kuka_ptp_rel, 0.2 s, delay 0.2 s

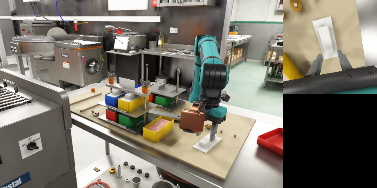R joints -7 21 77 0 81 31, 862 103 65, 0 0 -100, 41 91 0, 44. Base. Camera 1561 106 465, -88 -32 -34, -35 94 1

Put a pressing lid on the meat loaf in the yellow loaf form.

PTP_REL {A1 0.01, A2 0.17, A3 1.43, A4 0.00, A5 -1.60, A6 -0.01}
